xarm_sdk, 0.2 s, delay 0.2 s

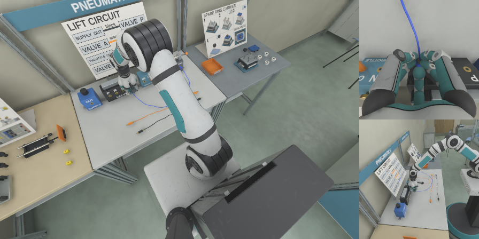R 684 92 58, 13 1 -99, 80 58 11, 17, tips 0 -19 147, 17 -6 147, 7 5 143, 12 -17 92, -12 -8 146. Base. Camera -2 153 773, 41 -26 -87, -53 -85 0
arm.set_servo_cartesian([683.5, 91.7, 58.3, 173.6, 4.1, 125.5])
arm.set_gripper_position(89)
arm.move_thumb(0.0, -18.6, 147.2)
arm.move_index(17.5, -6.2, 146.6)
arm.move_middle(7.4, 5.2, 142.8)
arm.move_ring(12.4, -17.2, 92.4)
arm.move_little(-12.1, -8.4, 145.5)
base.move(0.0, 0.0, 0.0)

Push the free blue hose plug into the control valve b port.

arm.set_servo_cartesian([685.6, 91.8, 58.9, 173.4, 4.3, 125.5])
arm.set_gripper_position(120)
arm.move_thumb(0.0, -18.5, 146.9)
arm.move_index(16.7, -6.6, 146.1)
arm.move_middle(11.0, 15.7, 142.4)
arm.move_ring(12.3, -17.0, 92.4)
arm.move_little(-19.1, -10.9, 145.4)
base.move(0.1, 0.0, 0.0)
